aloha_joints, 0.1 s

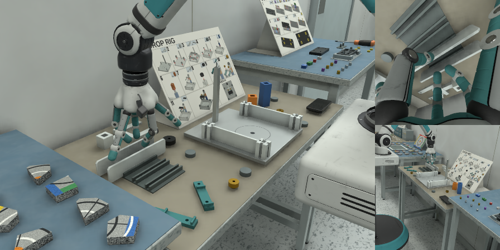R joints -14 34 102 -1 41 16, 595 133 88, 5 0 -100, 100 -1 5, 31, tips 0 -24 147, 112 -37 130, 14 19 147, -14 19 147, -113 -36 129. Torso joints 626. Base. Camera 36 642 471, 56 -71 -42, -79 -62 0
[-0.250, 0.590, 1.785, -0.023, 0.717, 0.281, 0.20, 0.000, -0.024, 0.147, 0.112, -0.037, 0.130, 0.014, 0.019, 0.147, -0.014, 0.019, 0.147, -0.113, -0.036, 0.129, 0.626, 0.000, 0.000, 0.000]

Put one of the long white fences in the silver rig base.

[-0.248, 0.601, 1.779, -0.023, 0.710, 0.277, 0.20, 0.000, -0.024, 0.147, 0.113, -0.037, 0.129, 0.013, 0.018, 0.146, -0.014, 0.019, 0.147, -0.112, -0.036, 0.130, 0.626, 0.000, 0.000, 0.000]
